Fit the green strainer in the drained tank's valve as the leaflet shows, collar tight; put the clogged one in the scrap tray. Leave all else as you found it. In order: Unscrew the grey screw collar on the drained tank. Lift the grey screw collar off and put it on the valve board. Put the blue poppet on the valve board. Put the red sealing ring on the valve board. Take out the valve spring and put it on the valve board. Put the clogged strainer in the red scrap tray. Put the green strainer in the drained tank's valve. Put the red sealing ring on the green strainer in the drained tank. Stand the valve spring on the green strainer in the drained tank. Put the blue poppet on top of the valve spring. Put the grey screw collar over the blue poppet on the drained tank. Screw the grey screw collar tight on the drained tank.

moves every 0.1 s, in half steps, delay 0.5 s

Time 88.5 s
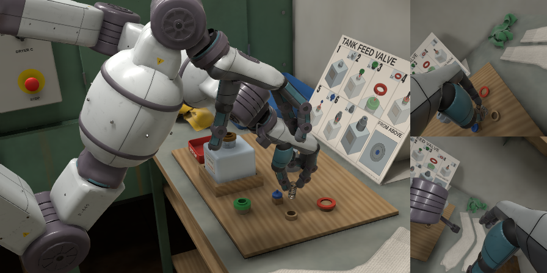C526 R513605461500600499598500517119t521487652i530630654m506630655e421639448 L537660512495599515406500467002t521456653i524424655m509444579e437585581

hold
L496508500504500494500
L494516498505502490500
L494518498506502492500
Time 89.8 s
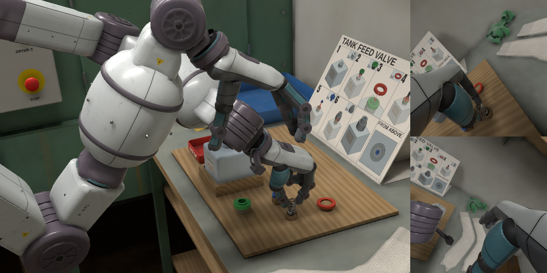C526 R513605461500600499598500517119t521487652i530630654m506630655e421639448 L536669512500598519405506468002t521456653i524424654m509444579e436590579

hold
hold
hold
hold
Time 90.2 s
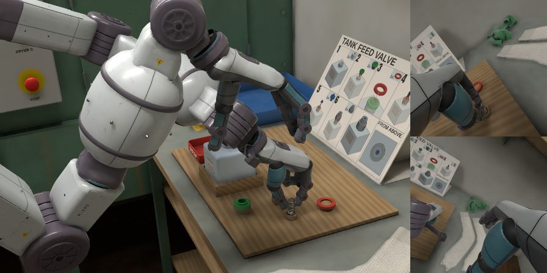C526 R513605461500600499598500517119t521487652i530630654m506630655e421639448 L536671513504600506406506467001t521456653i524425654m509444579e430591584

L500486502
L500472500
L502468500
L500476500e504486506
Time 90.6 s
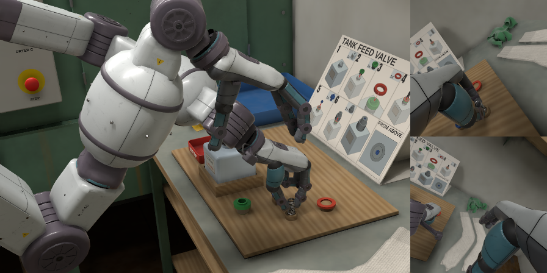C526 R513605461500600499598500517119t521487652i530630654m506630655e421639448 L536672513505600503406506467000t521453652i524427654m509444579e428592584

L500486500e504488504
hold
hold
hold
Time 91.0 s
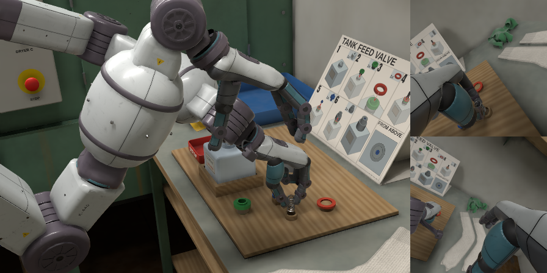C526 R513605461500600499598500517119t521487652i530630654m506630655e421639448 L536669514505600503406506467000t521453652i524427654m509444579e428591585

L502508498502500502500
L502514496506500504500
L502518494508500504500
L504518492506500502500
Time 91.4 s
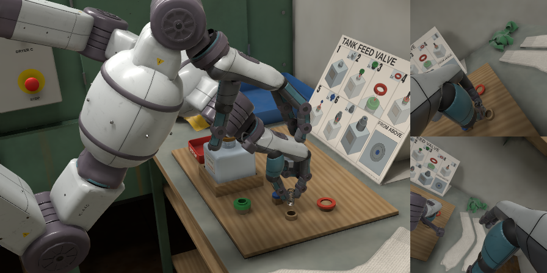C526 R513605461500600499598500517119t521487652i530630654m506630655e421639448 L536665514505600503406506467000t521454652i524427654m509444579e429588586

L502518496504500502500t502494499i501507498
L500516500
L498512500
L498510500498500498500
